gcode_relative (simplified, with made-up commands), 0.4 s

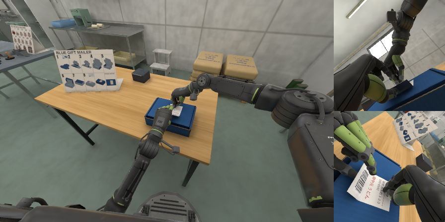R 581 0 94, 3 9 -100, 35 93 10, 0, tips 14 49 122, 22 51 125, 4 50 124, -13 51 122, -28 53 109. L 503 21 120, 85 -25 -47, -45 12 -88, 18, tips 14 -23 125, 15 -69 125, 7 -44 74, -10 -40 66, -21 -39 60. Base. Head 6 46. Camera 103 7 540, 69 7 -72, 10 -100 0

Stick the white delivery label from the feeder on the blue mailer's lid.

T1 G91 G1 X-0.3 Y0.5 Z0.1 A0.0 B0.0 C0.0 S0.5
T2 G91 G1 X7.6 Y36.9 Z11.0 A2.5 B6.1 C-12.6 S0.0
T2 M100 (thumb) 2.2 -16.3 -5.2
T2 M100 (index) 1.9 15.4 -5.2
T2 M100 (middle) 0.0 0.0 -3.1
T2 M100 (ring) 0.0 -0.1 -3.0
T2 M100 (little) 0.7 -0.1 -2.6
